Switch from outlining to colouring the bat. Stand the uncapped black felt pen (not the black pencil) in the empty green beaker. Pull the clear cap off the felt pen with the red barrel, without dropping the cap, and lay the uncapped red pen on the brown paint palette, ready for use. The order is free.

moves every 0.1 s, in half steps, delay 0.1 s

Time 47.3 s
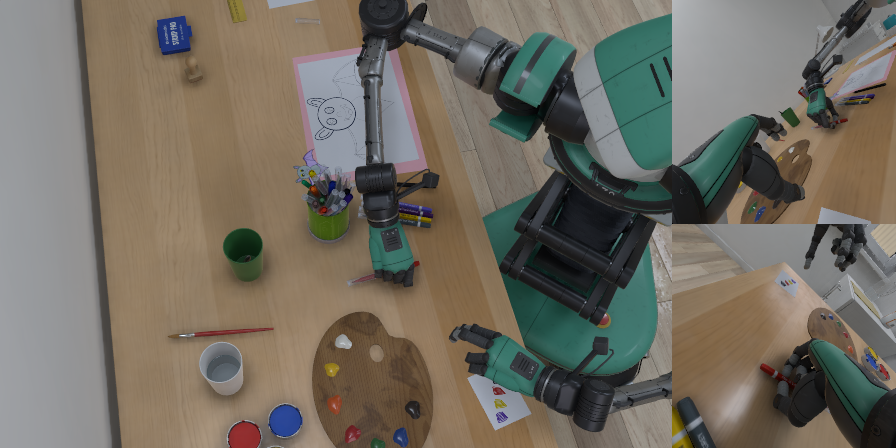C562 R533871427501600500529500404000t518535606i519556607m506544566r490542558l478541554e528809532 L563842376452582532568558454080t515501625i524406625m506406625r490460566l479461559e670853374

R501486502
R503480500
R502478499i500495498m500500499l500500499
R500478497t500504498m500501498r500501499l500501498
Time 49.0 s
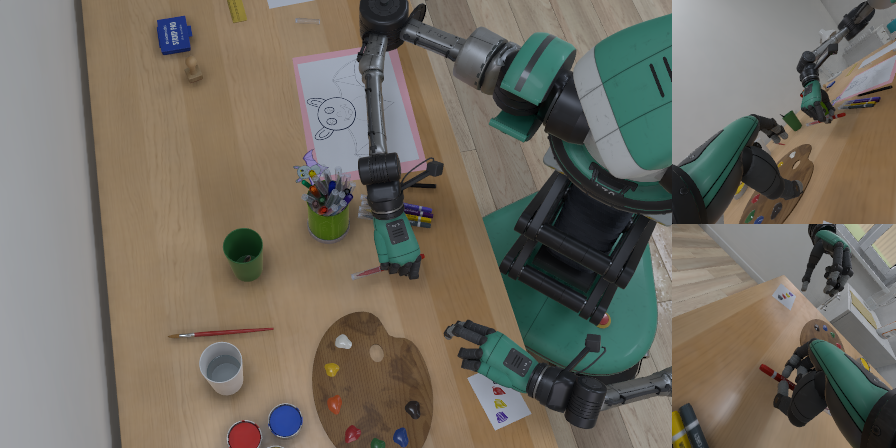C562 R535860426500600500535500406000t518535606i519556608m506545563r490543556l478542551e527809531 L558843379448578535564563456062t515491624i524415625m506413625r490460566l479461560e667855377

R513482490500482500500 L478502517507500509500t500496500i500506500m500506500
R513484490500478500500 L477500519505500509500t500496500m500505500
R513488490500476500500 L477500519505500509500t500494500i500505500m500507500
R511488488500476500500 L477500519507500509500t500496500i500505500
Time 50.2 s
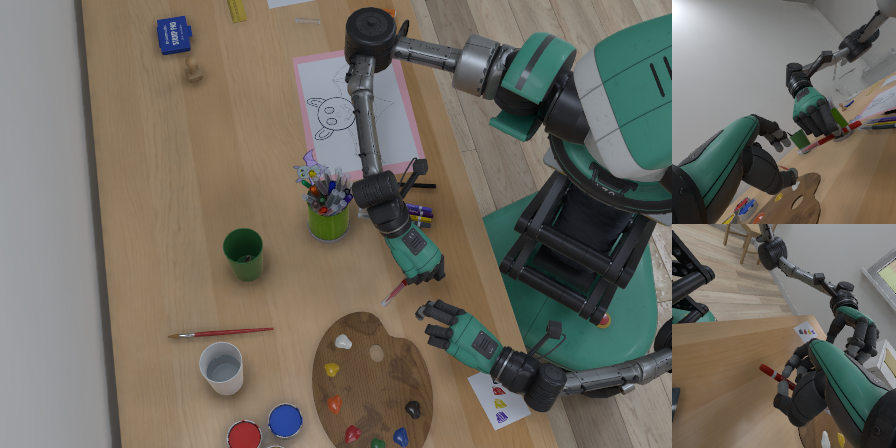C562 R542853418499600499577500436000t518535606i519556608m506545563r490543556l478542551e520806515 L543843391434561544551579466027t516473624i524431625m506431624r490460565l479461559e661859383

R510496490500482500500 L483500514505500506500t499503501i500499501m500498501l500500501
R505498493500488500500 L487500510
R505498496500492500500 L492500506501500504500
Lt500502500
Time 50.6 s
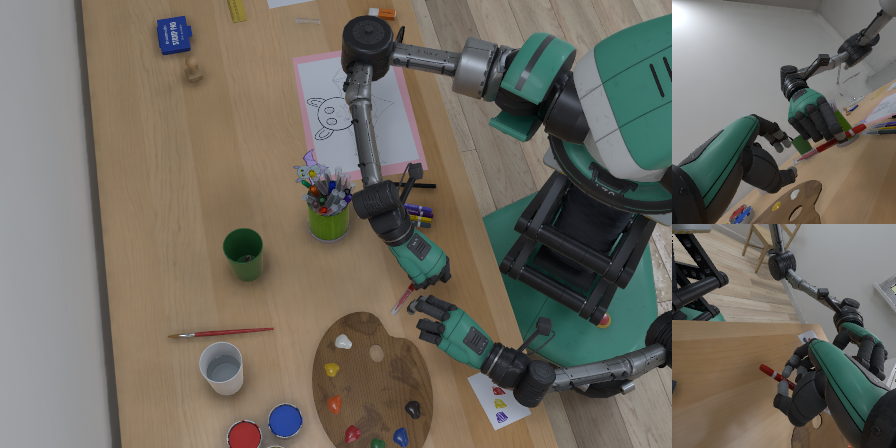C562 R544852417500600499583500444000t518535606i519556608m506545563r490543556l478542551e519806511 L540842393432558546548582467031t515476624i524430626m506429625r490460566l479461560e658860385

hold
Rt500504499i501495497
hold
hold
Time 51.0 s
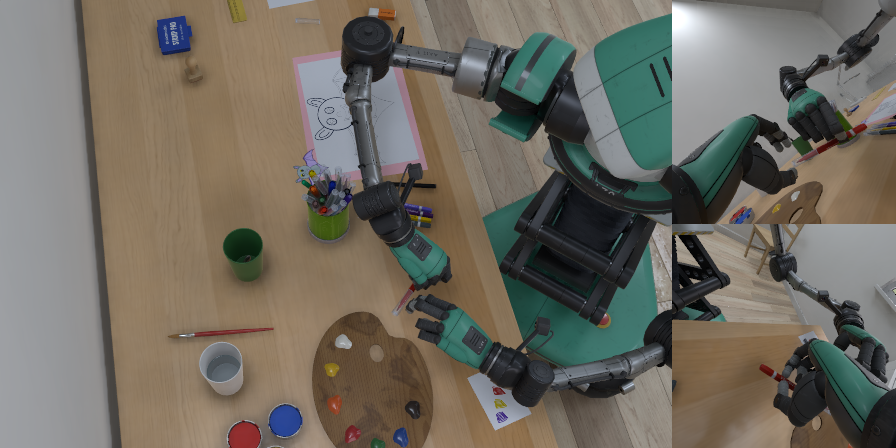C562 R544852417499600499583500444000t518535606i519555608m506545563r490543556l478542551e519806511 L540843393432557546547582468032t515477624i524430626m506429625r490460566l479461560e658860385

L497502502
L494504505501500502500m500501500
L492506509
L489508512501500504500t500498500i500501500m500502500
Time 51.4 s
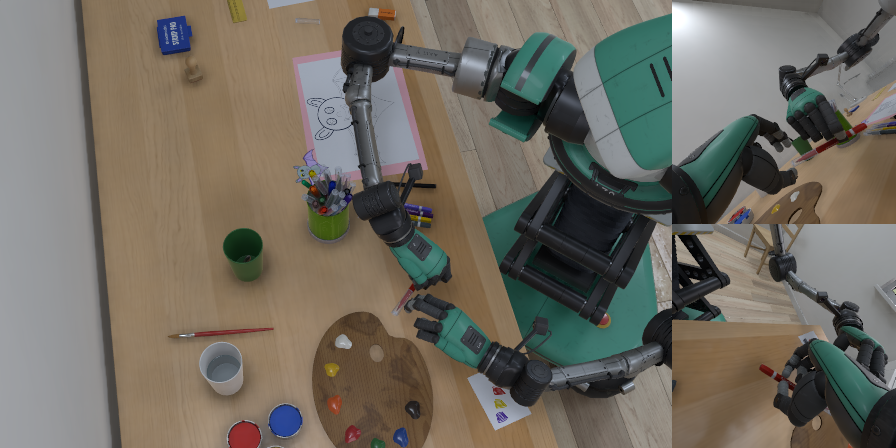C562 R544852417499600499583500444000t518535607i519555608m506545563r490543556l478542551e519806511 L539843394432557546547582468032t515477624i524430626m506430625r490460566l479461560e657861386

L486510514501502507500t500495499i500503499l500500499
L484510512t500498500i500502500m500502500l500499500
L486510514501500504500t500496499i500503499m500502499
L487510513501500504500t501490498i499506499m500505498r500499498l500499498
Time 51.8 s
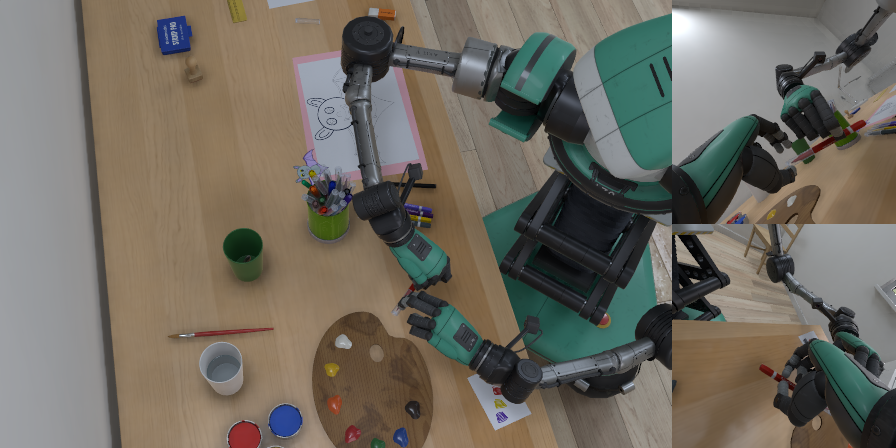C562 R544852417499600499583500444000t518535607i519555608m506545563r490543556l478542551e519806511 L536845397430554547543584468026t515474624i524433625m506432625r490460566l479461559e654862389

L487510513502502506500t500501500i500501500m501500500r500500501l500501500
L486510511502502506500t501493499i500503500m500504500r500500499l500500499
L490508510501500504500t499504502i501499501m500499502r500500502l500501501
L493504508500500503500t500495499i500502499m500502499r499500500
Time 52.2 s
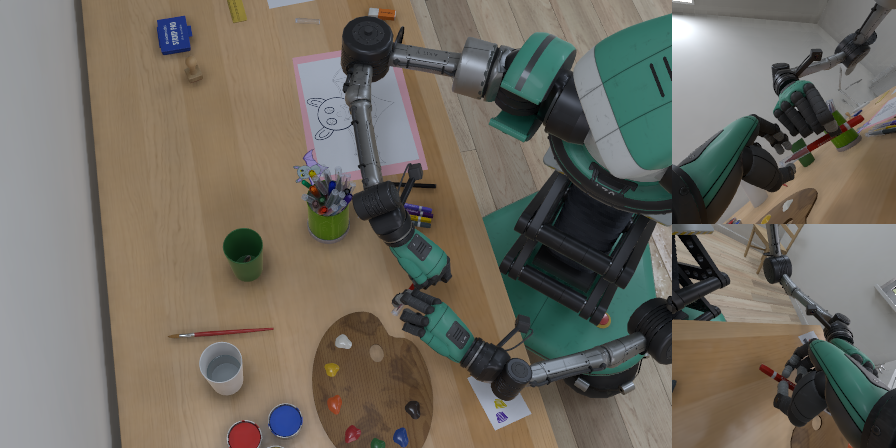C562 R544852417499600499583500444000t518535607i519555608m506545563r490543556l478542551e519806511 L533848399428551548540586469017t516468623i524436625m506435625r491460565l478461559e652863392

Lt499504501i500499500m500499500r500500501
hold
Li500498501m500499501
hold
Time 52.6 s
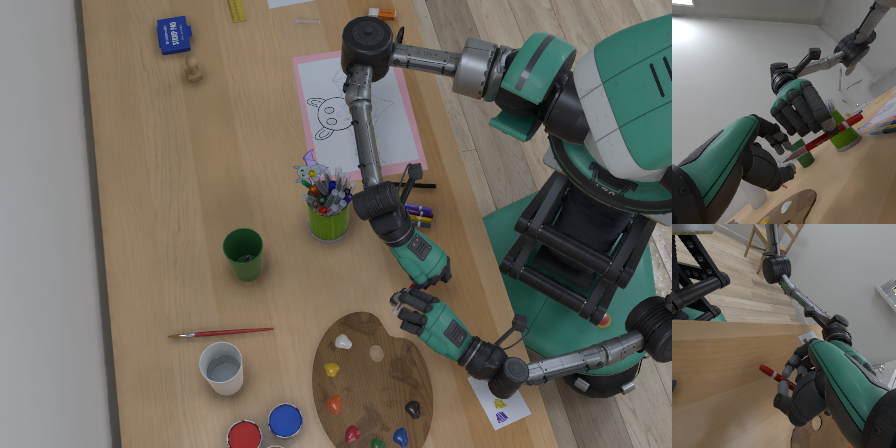C562 R544852417499600499583500444000t518535607i519555608m506545563r490543556l478542551e519806511 L533848400428550548539586469022t515472624i524435625m506434625r491460566l478461559e652863393

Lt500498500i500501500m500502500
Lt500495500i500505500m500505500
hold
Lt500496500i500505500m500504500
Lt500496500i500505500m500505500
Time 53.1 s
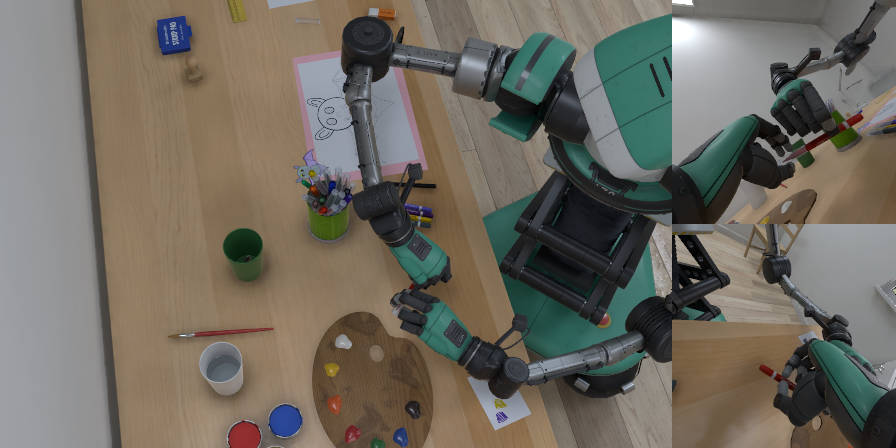C562 R544852417499600499583500444000t518535607i519555608m506545563r490543556l478542551e519806511 L533848400428550548539586469013t515467624i524440625m506439625r491460566l478461559e652863393

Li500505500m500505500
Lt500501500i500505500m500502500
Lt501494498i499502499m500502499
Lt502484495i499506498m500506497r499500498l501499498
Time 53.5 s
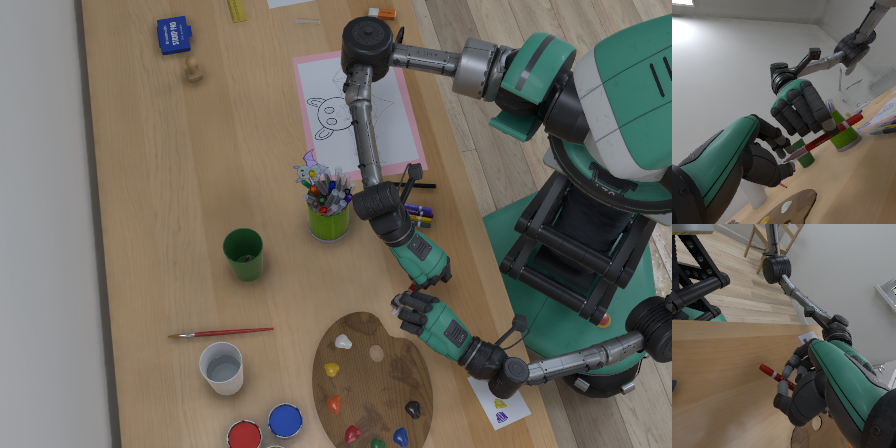C562 R544852417499600499583500444000t518535607i519555608m506545563r490543556l478542551e519806511 L533848400428550548539586469010t515467625i524443626m506442625r491460566l478461559e652863393

Lt503475491i498509496m499510495r500500497
Lt503475490i498511495m499511494l501499497
Lt502480493m499511495r500500497
Lt501487495i498508497m500508496r500500497l500500498
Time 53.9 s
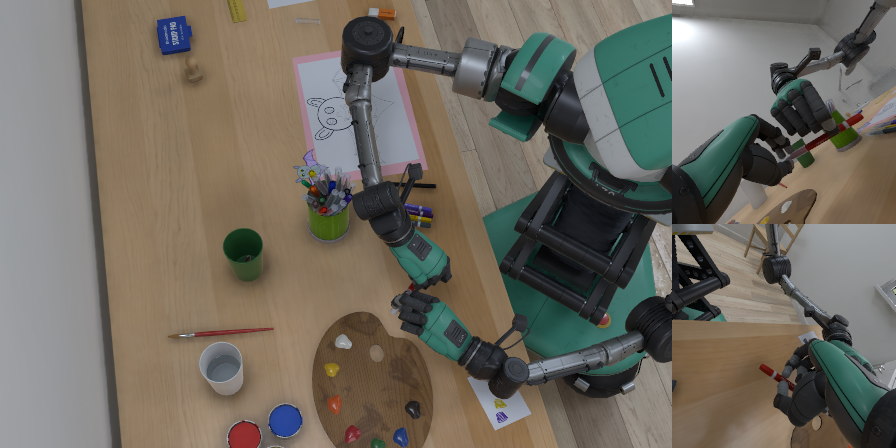C562 R544852417499600499583500444000t518535607i519555608m506545563r490543556l478542551e519806511 L533848400428550548539586469005t515463624i524443625m506443625r490460563l479460556e652863393

Lt501492498i499505499m500505498l500500498
Lt501495499i500503500m500503499r500499498l500499498
hold
Lr500499501l500500501
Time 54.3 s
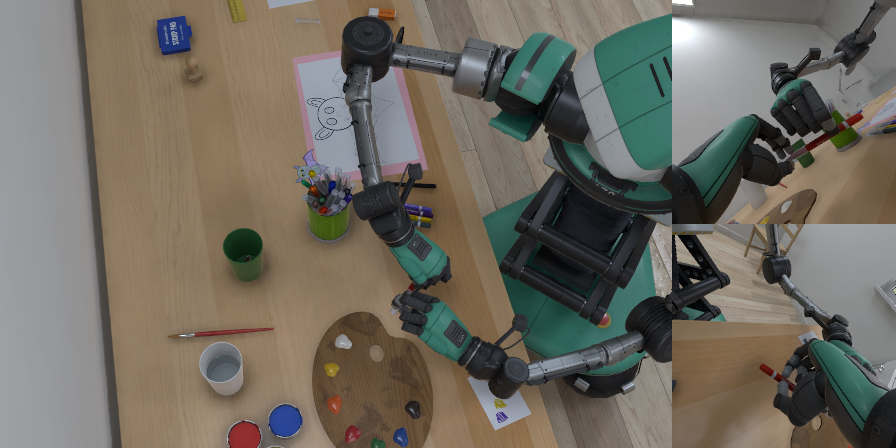C562 R544852417500600499583500444000t518535607i519555608m506545563r490543556l478542551e519806511 L533848400428550548539586469006t515465625i524443626m507443625r491459561l479460555e652863393

Lt500495498i499503499m500502499
Lt500498500i500501500m500501500r500500501l500500501
Lt500501500i500499500m500499500r500500499l500500499
Lt500501500i500498500m500498500
Lt500502500i500498500m500498500
Lt500502500i500497500m500497500
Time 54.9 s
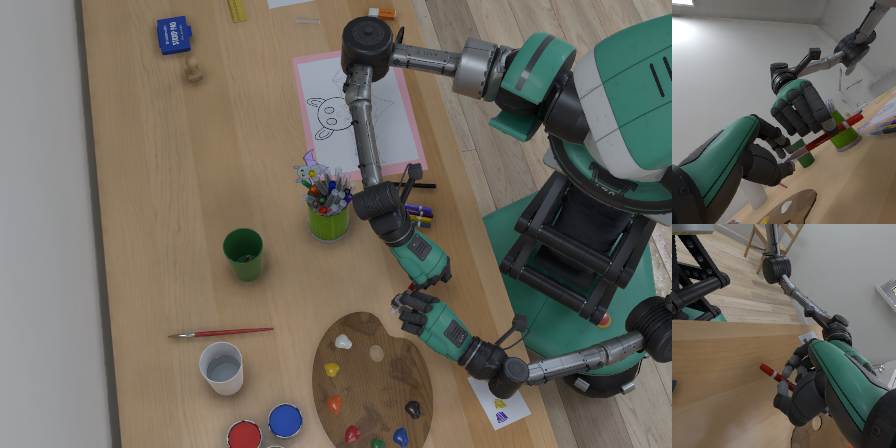C562 R544852417500600499583500444000t518535607i519555608m506545563r490543556l478542551e519806511 L533848400428550548539586469010t515466625i524442626m507441625r491459560l478460554e652863393

Lt500504500i500496500m500496500
Li500496500m500497500r500500501l500500501
Lt500502500r500500502l500500502
Lr500502503
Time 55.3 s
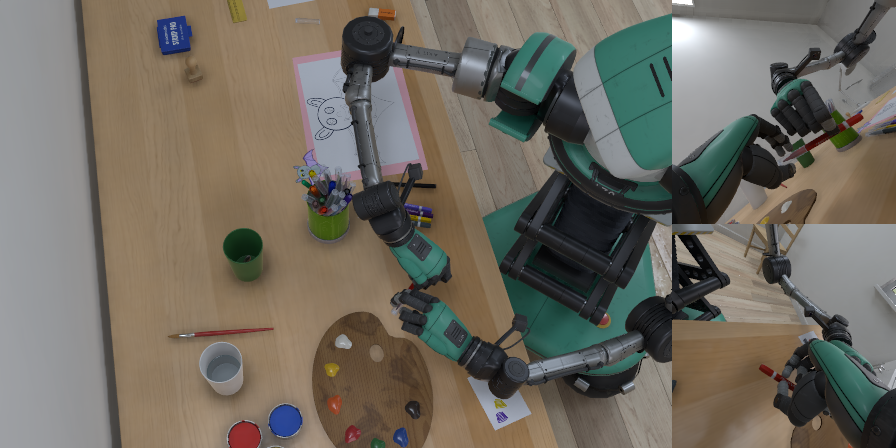C562 R544852417499600499583500444000t518535607i519555608m506545563r490543556l478542551e519806511 L533848400428550548539586469017t515470625i524437626m507438625r491459562l478460556e652863393

L498500501t500499500r500501503l500500502
L497502502500502500500i500500499r500501503
L495502504l500500502
L492504503502504499500r499500502l501501503
L492504503
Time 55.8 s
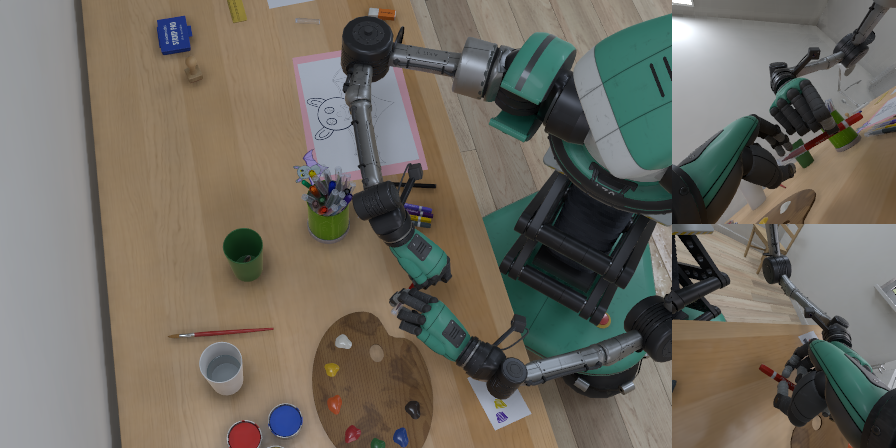C562 R544852417499600499583500444000t518535607i519555608m506545563r490543556l478542551e519806511 L532848400429550549539586468016t515469625i524437625m507438625r491460565l478460558e650862393

hold
hold
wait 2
Lt500496500i500502500m500503500
Lt500494500i500504500m500505500
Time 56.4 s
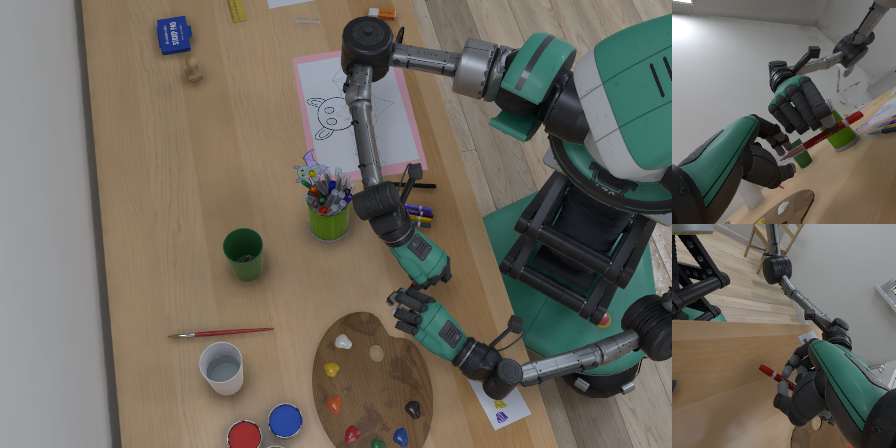C562 R544852417499600499583500444000t518535607i519555608m506545563r490543556l478542551e519806511 L531849400429550550539586468015t515468625i524437625m507438625r490460566l479461560e649862393

Lt500494500
Lt500494500i500504500m500505500
Lt500494499i500504500m500505500
Lt500499500i500504501m500501500
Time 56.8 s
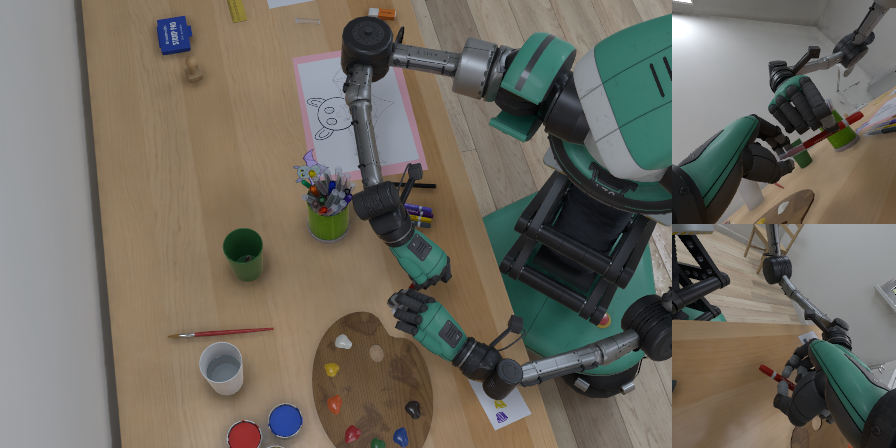C562 R544852417499600499583500444000t518535607i519555608m506545563r490543556l478542551e519806511 L531849400429550550539586468005t515462625i524442625m507443626r490460566l479461560e649862393

Li500505500
Lt501493498i499502499m499504498
Lt502482494i498505497m499509496r500499498l500500498
Lt503474489i497509495m499512494r500500497
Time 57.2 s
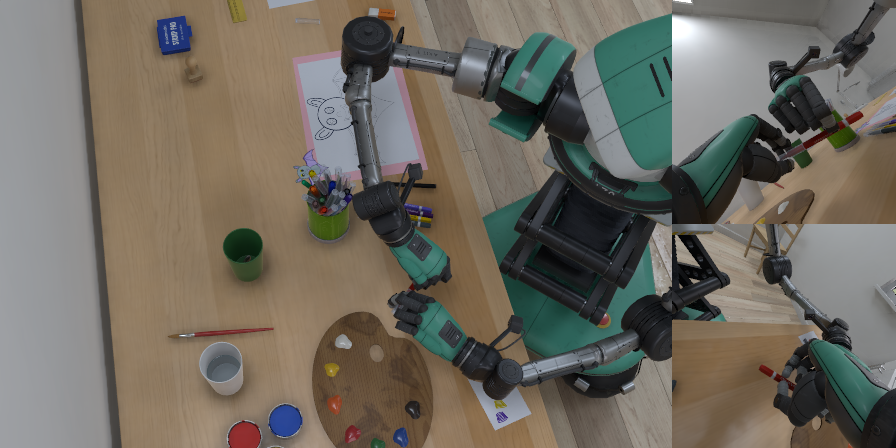C562 R544852417499600499583500444000t518535607i519555608m506545563r490543556l478542551e519806511 L531849400429550550539586468000t515458624i524445625m506446625r490460566l479461559e649862393

Lt503477489i498511495m499511494l501500497
Lt502480490i498510496r500500497
Lt502482491r500500497l501499497
hold
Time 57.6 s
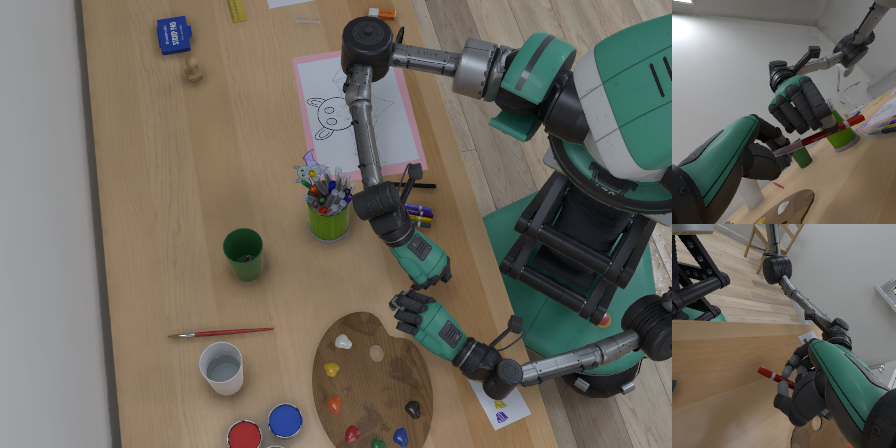C562 R544852417499600499583500444000t517535607i519555608m506545563r490543556l478542551e519806511 L531849400429550550539586468000t516453622i523445624m506449623r490460561l479460555e649862393

Lm500508496r500500497l500500498
Lr500499497l500500498
Ll500500498
Lt501486494i499507497m499506497r500500498
Lt500495498i500503499m499502499r500500501l500500501
Lt500501500i500499500m500499500r500501502
Lt500501500m500499500
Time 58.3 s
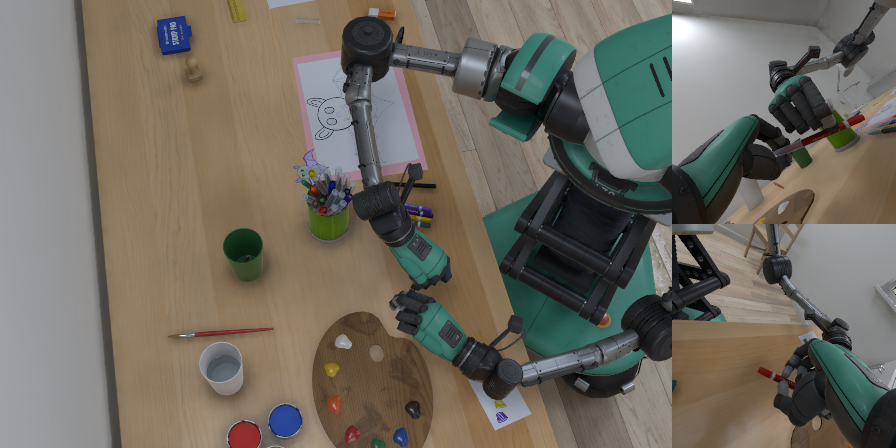C562 R544852417499600499583500444000t517535607i519555608m506545563r490543556l478542551e519806511 L531849400429550550539586468000t517455622i524444625m507448624r490460560l478460554e649862393

Lt500501500i499498500m500498500
Lt500502500i500498500m500498500
Lt499509500i500493500m500492500r500500502l500500502
Lt498517501i500488500m500486501r500499504l501501504
Lt498519502i500486501m500484502
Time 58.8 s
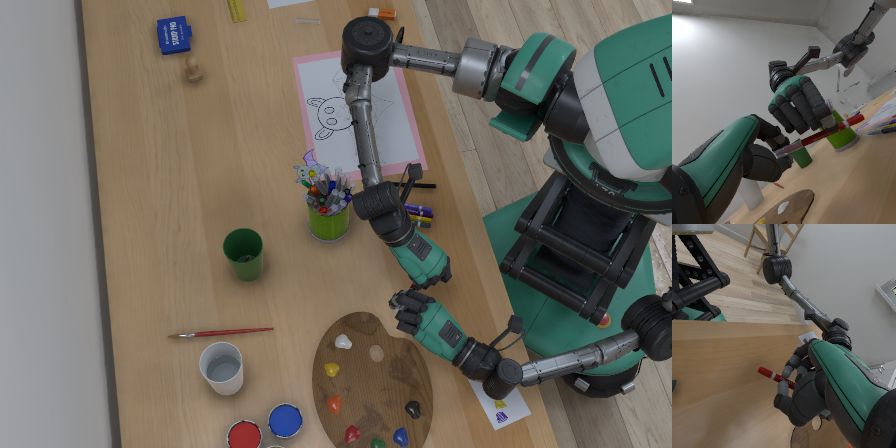C562 R544852417499600499583500444000t517535607i519555608m506545563r490543556l478542551e519806511 L531849400429550550539586468003t516460623i523439625m507443624r490461561l478460555e649862393

Lt499514502i500492501r500499503
Lt500508501r500500502l500500502
hold
Lm500499500
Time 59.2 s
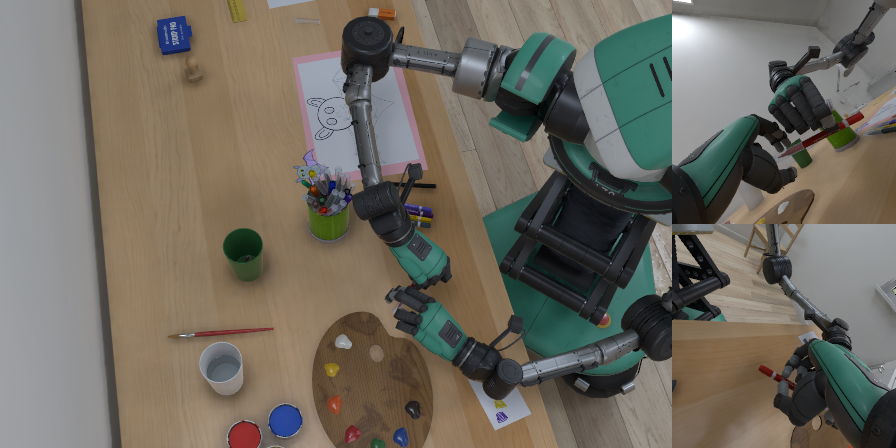C562 R544852417499600499583500444000t518536607i519555608m506545563r490543556l478542551e519806511 L531849400429550550539586468032t515476624i523429626m507429625r490460565l479461559e649862393

hold
Lt500502500i500499500m500498500
L503494498t500503500i500497500m500497500
L506490495i500498500m500498500
L511484491t500505500i500496500m500496500
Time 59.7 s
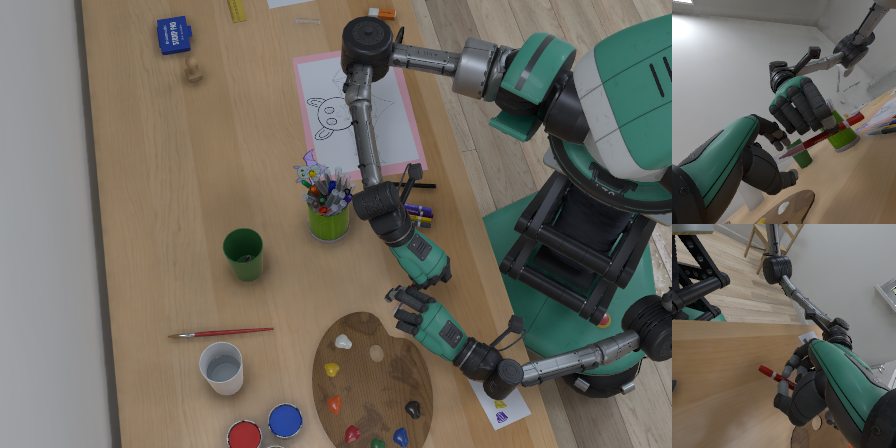C562 R544852417499600499583500444000t518536607i519555608m506545563r490543556l478542551e519806511 L532848400429550550539586468038t515479624i523427626m507427626r490460566l479461559e650862393

L513482487t500502500i500498500m500498500
L516480485t500505500i500495500m500495500
L516484485t500502500i500498500m500499500
L519486485t500506500i500494500m500494500
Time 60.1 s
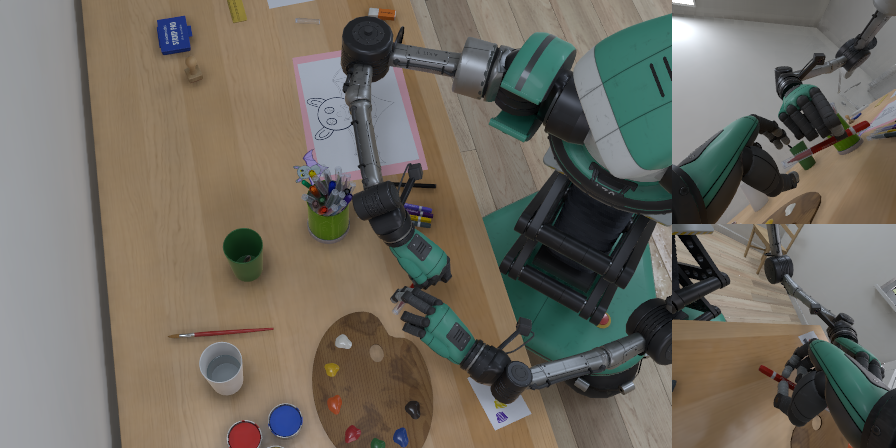C562 R544852417499600499583500444000t518536607i519555608m506545563r490543556l478542551e519806511 L535844397429550550539586468046t515484624i523423626m507422626r490460566l479461559e652861391

L520488484t500502500i500499500m500499500
L516490485t500506500i500494500m500494500
L510492487
hold
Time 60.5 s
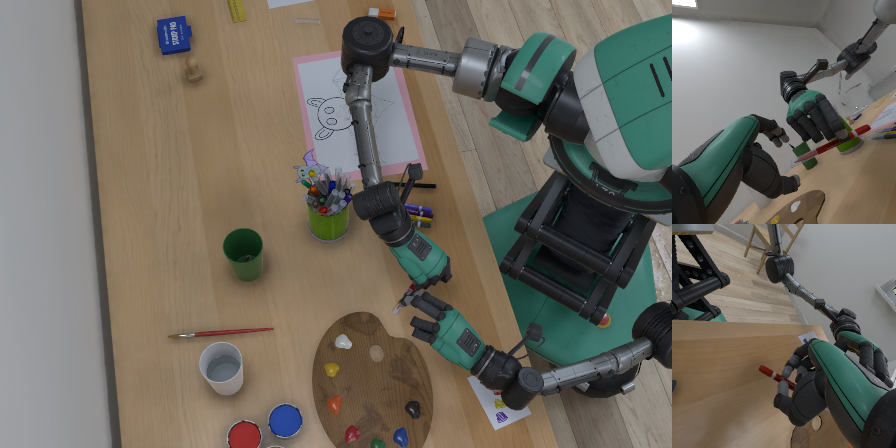C562 R544852417499600499583500444000t518535607i519555608m506545563r490543556l478542551e519806511 L538842394429550550539586468056t515489624i523417626m507417626r490460566l479461559e654861389

hold
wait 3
Lt500501500i500498500
Lt500506501i498493501m499511496
Lt500513500i495486500m498530480
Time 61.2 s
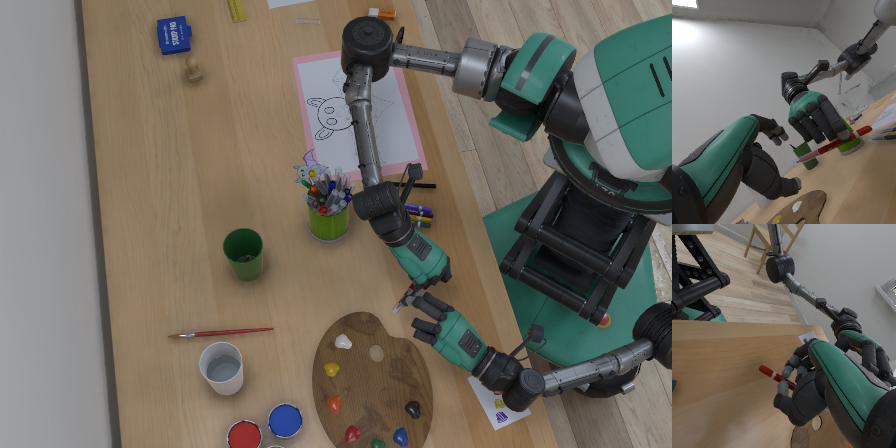C562 R544852417499600499583500444000t518535607i519555608m506545563r490543556l478542551e519806511 L538842394429550550539586468061t515492625i523413626m507418625r490460566l479461559e654861389

Lt500518499i494484499m499537462
Lt501516498i494486497m501527459
hold
hold
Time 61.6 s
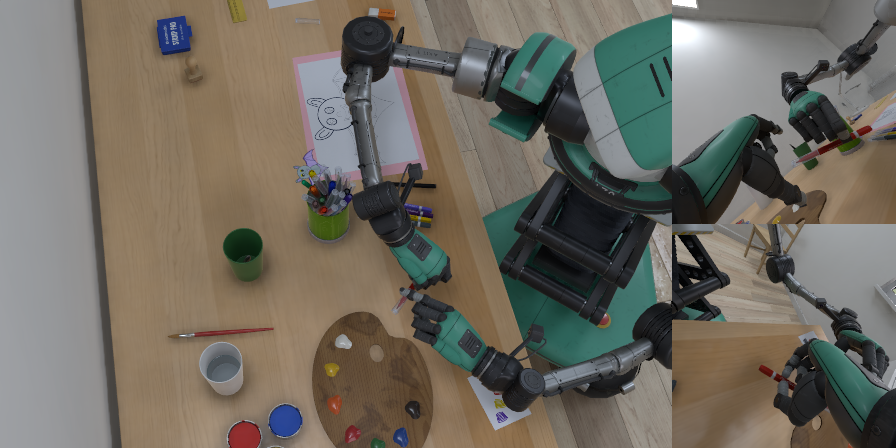C562 R544852417499600499583500444000t518535607i519555608m506545563r490543556l478542551e519806511 L538842394429550550539586468069t515511623i516397625m506456581r490460566l479461559e654861389

Lm500501494
Lm500500495
Lt500496501i500502500
L501500502
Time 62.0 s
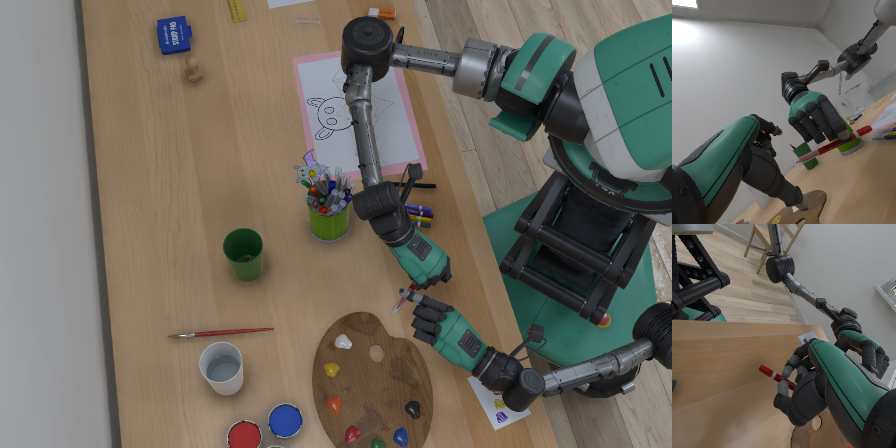C562 R544852417499600499583500444000t518535607i519555608m506545563r490543556l478542551e519806511 L538842394429550550539586468068t516511623i515399625m506457575r490460566l479461559e654861389

Lt500496501i499500500
Lt500493502i500501501m500500499
L498500501t500497500i500497499m499500500
Lt499495500i500501500m499500500
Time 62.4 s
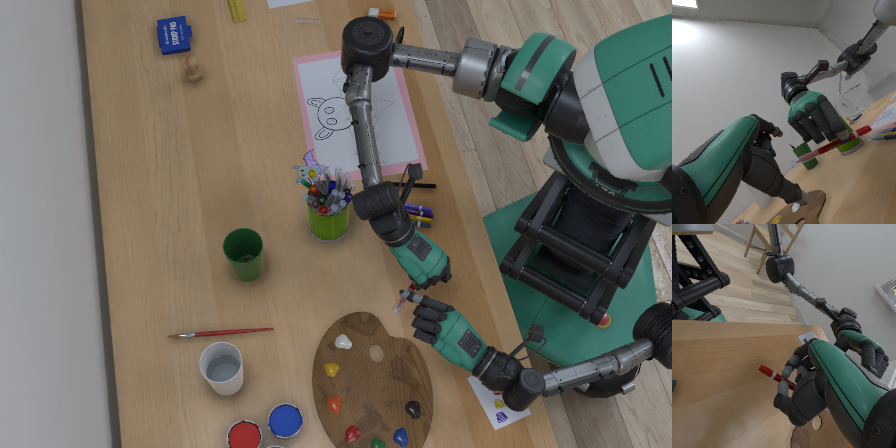C562 R544852417499600499583500444000t518535607i519555608m506545563r490543556l478542551e519806511 L538842394429550550539586468060t516504625i515403626m506457574r490460566l479461559e654861389

L495502504t499492499i499506499m500500501
Rt499504498i501495497 L494502505t500493499i500508499m501500500
L492504506t500494501i500507501m501500499r500500499l500500499
L494504505t500499500i500499500m500500499r500500501l501500500e498498497
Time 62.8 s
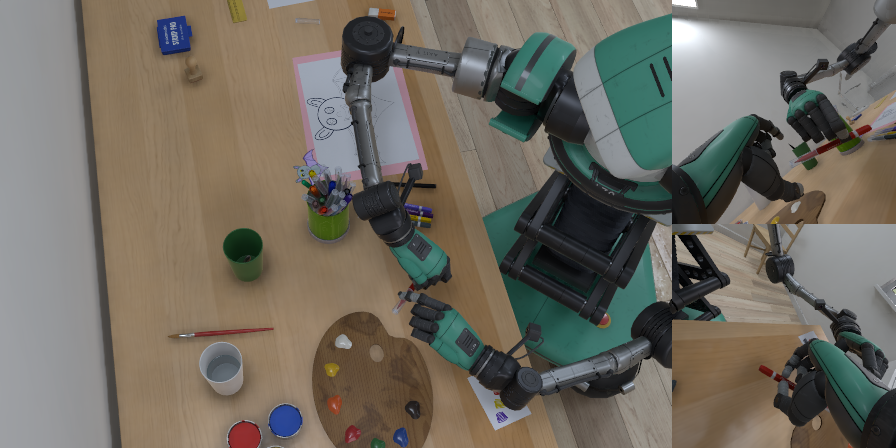C562 R544852417499600499583500444000t517536607i519555608m506545563r490543556l478542551e519806511 L537843395430550550539586468049t515497624i515409625m506457574r490460565l479461559e653861390

L494504505t500498497i500504495m499500500e499498498
L494504505t500493490i500508488m500500501l500500501e497498500
L492504506t501489483i501510484
L492506506t500491485i501510487
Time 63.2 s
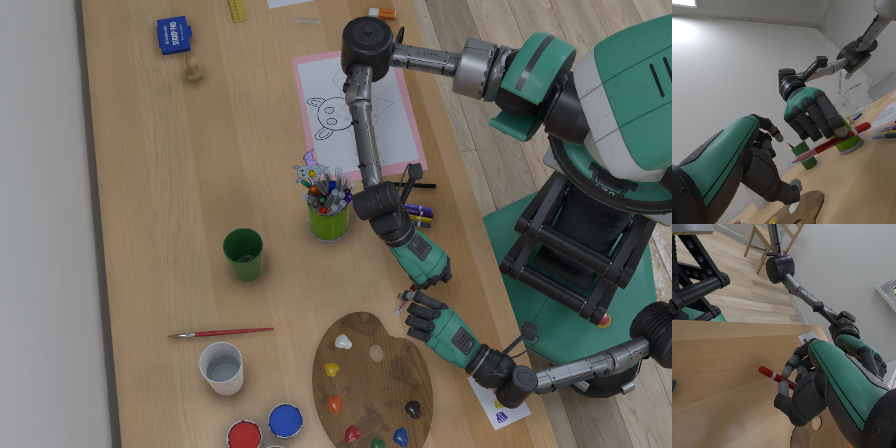C562 R544852417499600499583500444000t517536606i519555608m506545563r490543556l478542551e519806511 L535844396430550550539586468036t516489616i515418615m506457574r490460566l479461560e652861389

L492506506t501490491i502510493
L493504508500498500500t501490497i501510498
L493504508t501490499i500506499
L494504505t500498499i500505499
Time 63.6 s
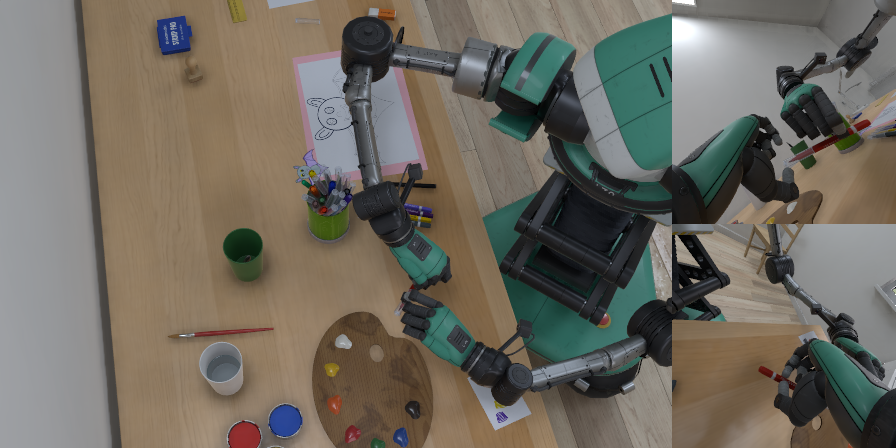C562 R544852417499600499583500444000t517536606i519555608m506545563r490543556l478542551e519806511 L534845397429550549539586469018t517477607i517430608m506457574r490460566l478461560e651861390

L494504505t500501500i501503500
L494504505t500502500
L492504506t500497500
L492504506t501496500i500501500
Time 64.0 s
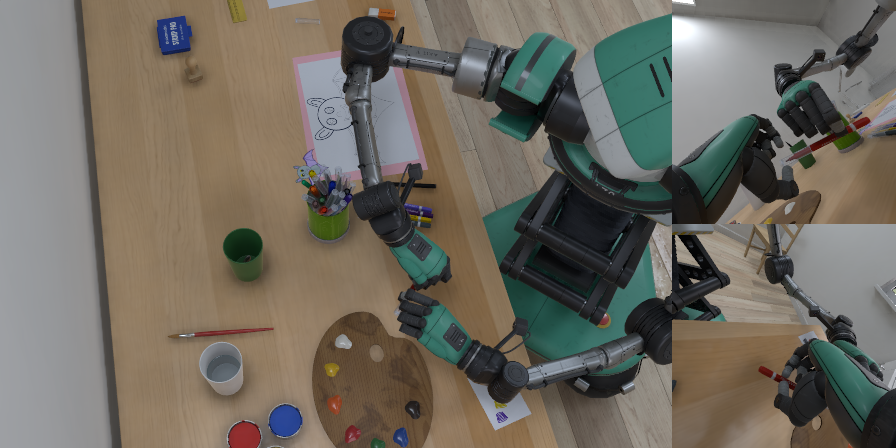C562 R544852417499600499583500444000t517536606i519555608m506545563r490543556l478542551e519806511 L532847398429550549539586469017t517477607i518433608m506457574r490460566l478461560e650861391

L493504508t500497499i500504498m500500499r500500499l500500499
L493504508t500499500i499500500m499500500l501500500
L494504505500498500500t500498499i500503499m500500499
L494504505t500499500i500498501m500500501
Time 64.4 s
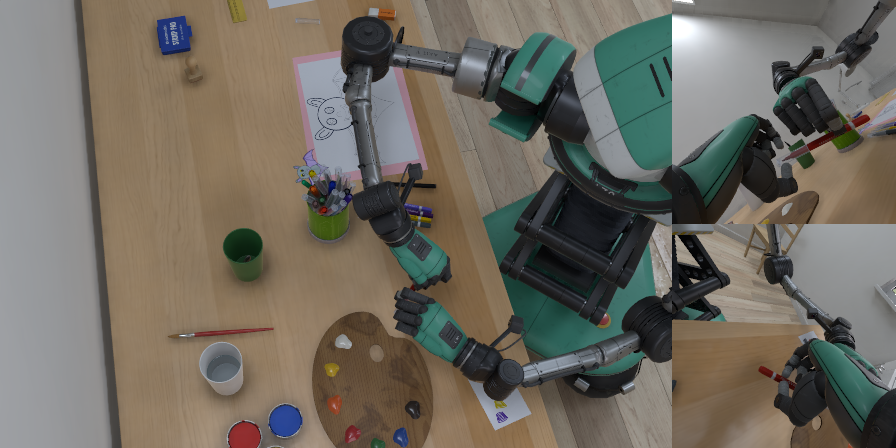C562 R544852417499600499583500444000t517536606i519555608m506545563r490543556l478542551e519806511 L530847399429550549540586469013t517473606i517434607m506457574r490460566l479461560e649861392

L495504507
L495502504
L497502502
hold
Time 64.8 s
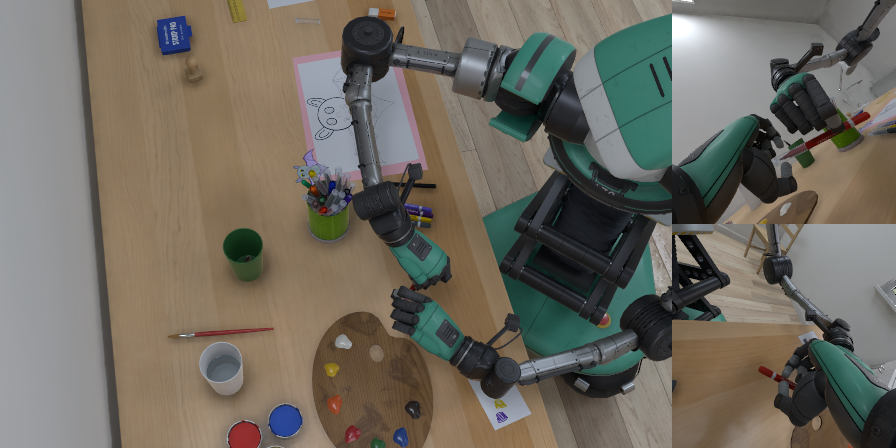C562 R544852417499600499583500444000t517536606i519555608m506545563r490543556l478542551e519806511 L529848400429550549540586469012t517472606i518433608m506457575r490460566l479461560e648861393

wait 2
L503500500
L506500498t500498500i500503500
Lt500495500i500505500m500500499
Li500505500
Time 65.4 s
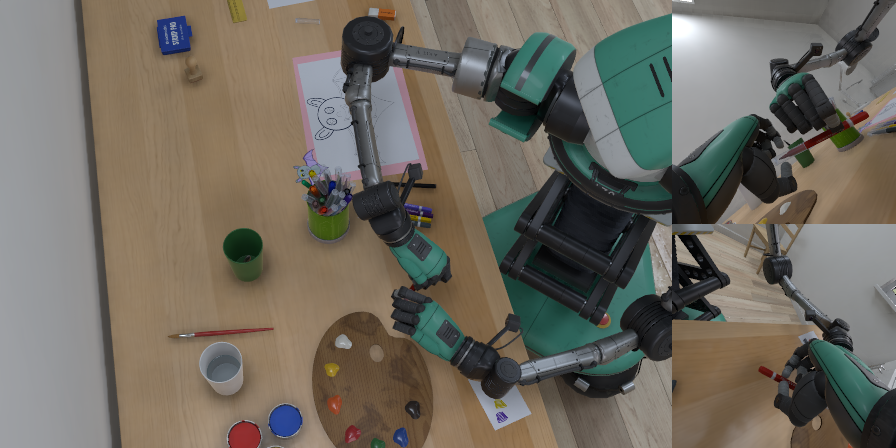C562 R544852417499600499583500444000t517536606i519555608m506545563r490543556l478542551e519806511 L530848400429550549540586469010t517471606i518435608m506457575r490460566l479461560e649862393

Li500505500
Li501505500
Li501505500
Lt501498500i501505500
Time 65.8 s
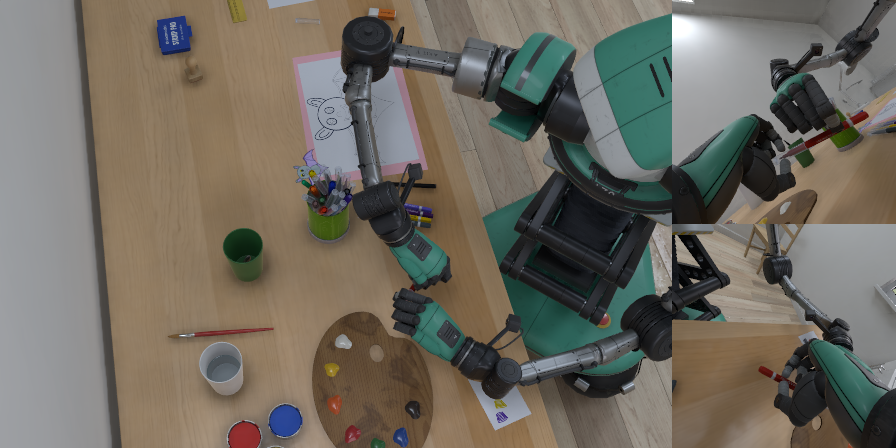C562 R544852417499600499583500444000t517536606i519555608m506545563r490543556l478542551e519806511 L530848400429550549540586469003t517467606i518441608m506457574r490460566l479461560e649862393

Lt500497500i500505500
Lt500498500
Lt500499499i500502498l500500499
Lt501497498i501503497m500500497r500499498l500500498
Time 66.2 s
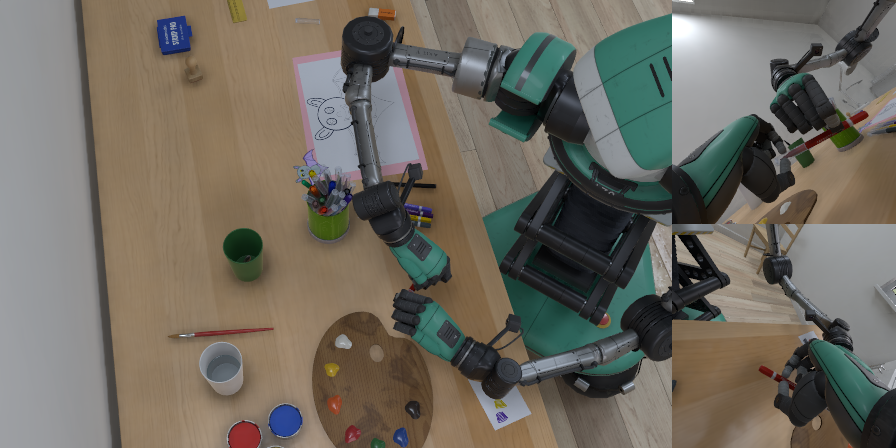C562 R544852417499600499583500444000t517535606i519555608m506545563r490543556l478542551e519806511 L530848400429550549540586469001t517467607i518444609m506457574r490460566l479461560e649862393

Lr500500497l500500497
Lt501495498i501505498m500500497
Lt500495498m500500497r500500497l500500497
Li501506497m500500497r500500497
Lt500494497i501506497m500500497l501499498
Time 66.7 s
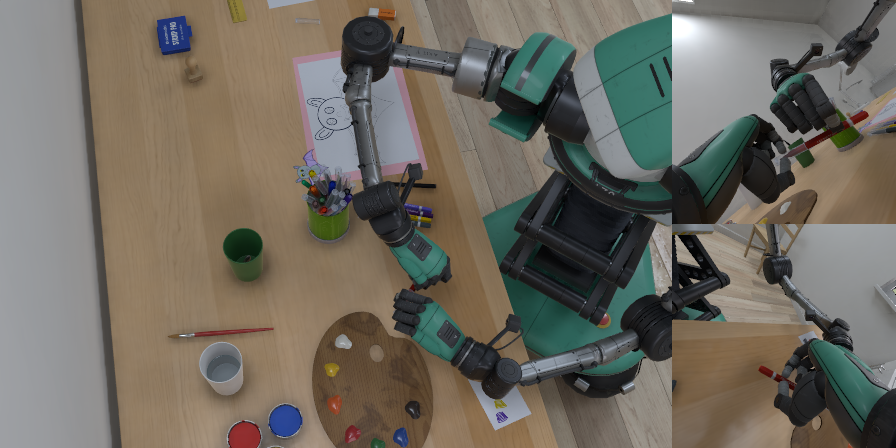C562 R544852417499600499583500444000t517535606i519555608m506545563r490543556l478542551e519806511 L530848400429550549540586469001t518466606i519445608m506457569r491460562l479461556e649862393

Lm500500497r500500497l501499498
Rt501505498i502494496 Lt500492496i501507496m500500497l500499498
Rt501509496i502490494m500500501r500499501l501500501 L501502502t501491496i502508496r499499498
Rt501511494i502489492 L501504502t501491495i502509495m500499498l500499499
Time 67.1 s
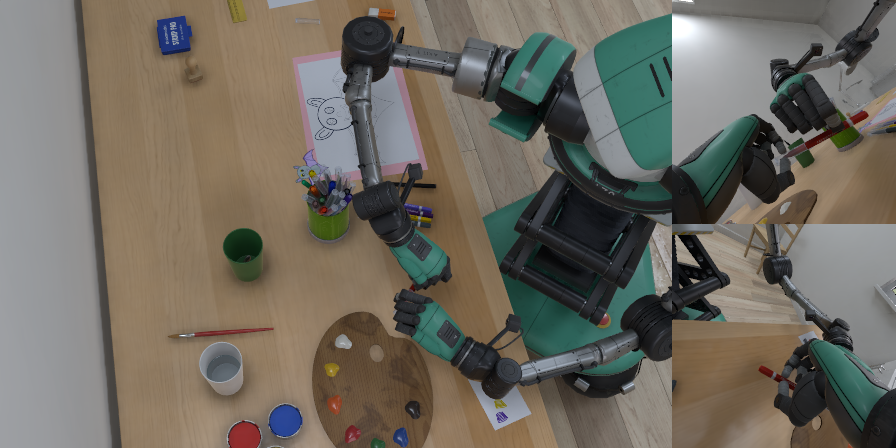C562 R544852417500600499583500444000t517536607i519555608m506545563r490543556l478542551e519806511 L530849400429550549540586469000t517466606i519444608m506457565r490460559l479460553e649862393

Ri502488492m501500500r499500500l501500500 L500506500t501490495i502510495r499499499l500499499
Rt501512494r500501499 L498504501i501510494r500498499
Rm500500499 L500504503t500489494i500511494
L500506503
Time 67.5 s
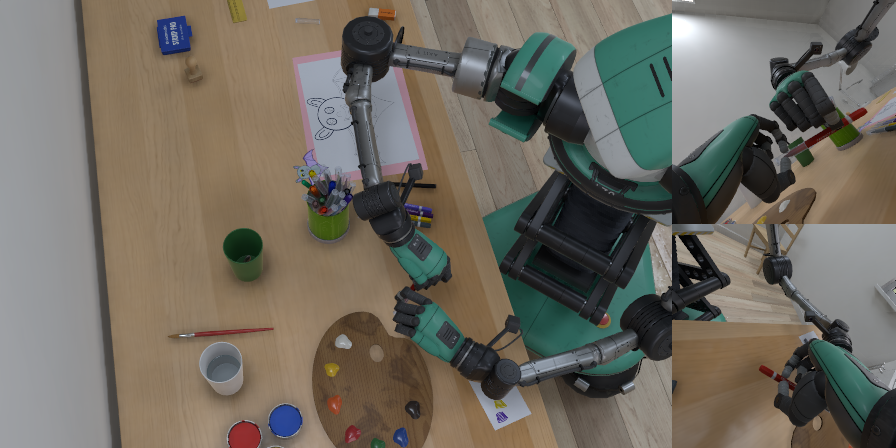C562 R544852417500600499583500444000t517536607i519555608m507545563r490543556l478542551e519806511 L530849400429550549540586469000t519466607i525445609m506456564r490458557l478459552e649862393

Lt500487493i496512492m500500499r500499499l500500499
hold
hold
hold
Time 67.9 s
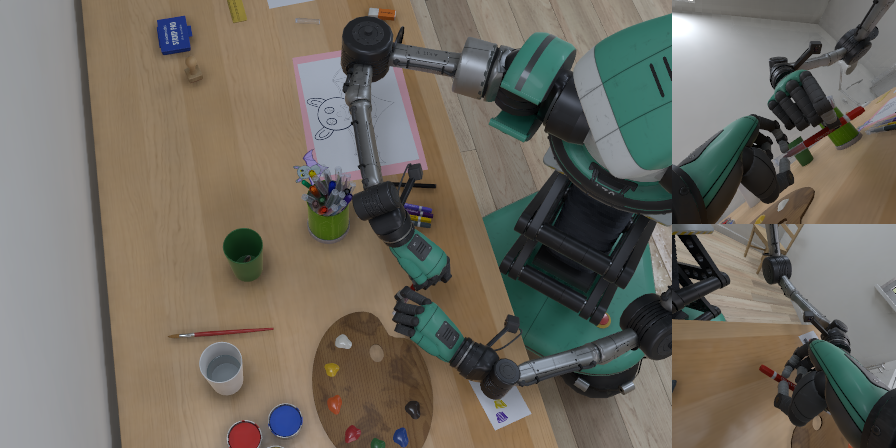C562 R544852417500600499583500444000t517536607i519555608m506545563r490543556l478542551e519806511 L530850400429550549540586469000t516465607i522445609m506456563r490457557l478459551e649862394

hold
Lt504487493m500499499r500500499
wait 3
L499498498
L496498495
L495498494e497492492
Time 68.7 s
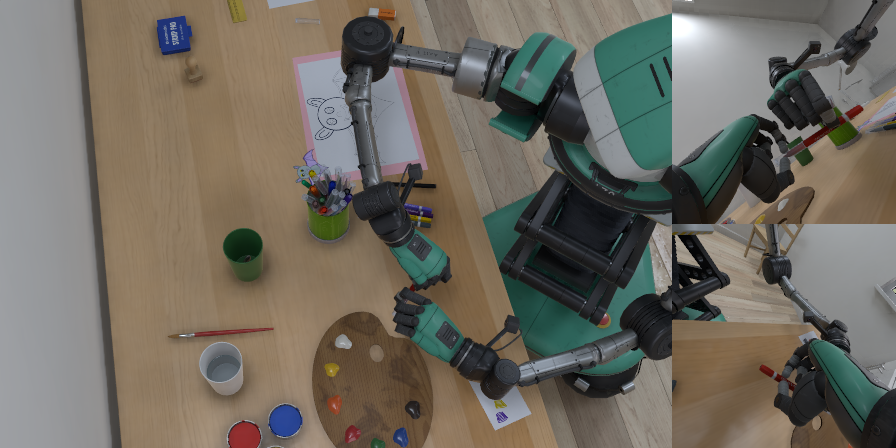C562 R544852417500600499583500444000t517536607i519555608m506545563r490543556l478542551e519806511 L530850400429550549540586469000t518465607i522445609m506455562r490457556l478459551e648862393

R503498500 L495500491e498490488
L494500489e497488487
L494498489e497490487
L495498491e498492491
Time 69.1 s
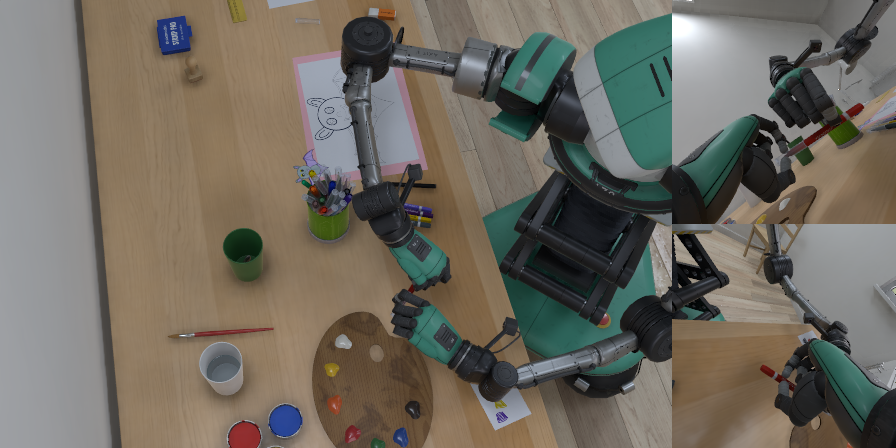C562 R543852416499600499583500444000t516536607i519555608m506545563r490543556l478542551e519806510 L529850399429550549540586469000t519465607i522445609m506455562r490457556l478459551e648860391

R504500505
hold
hold
Rt504514492i503486491 Lt501485491i500514490
